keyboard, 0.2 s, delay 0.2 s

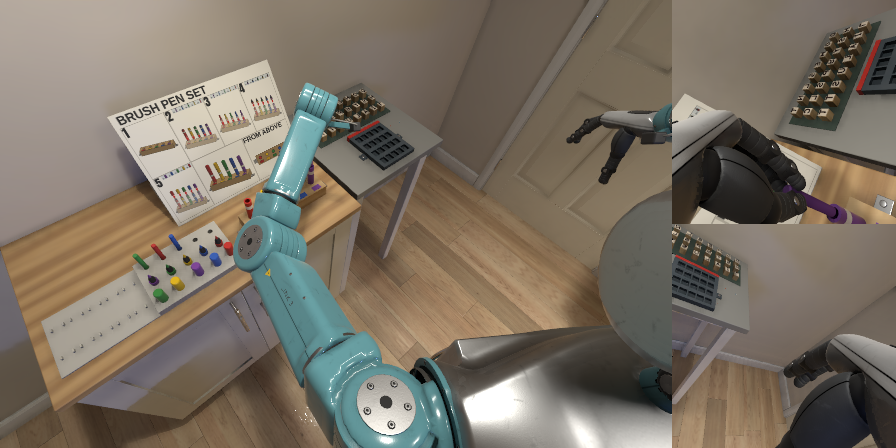R 557 440 492, 0 100 0, -10 0 99, 96, tips 15 -12 123, 21 106 124, 4 106 125. L -32 561 627, -5 100 3, 19 4 -98, 1, tips 15 -38 124, 24 -53 126, 6 -56 125. Base. Camera 742, 5 82 56, 100 -6 0

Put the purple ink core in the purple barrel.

L> f4 x1
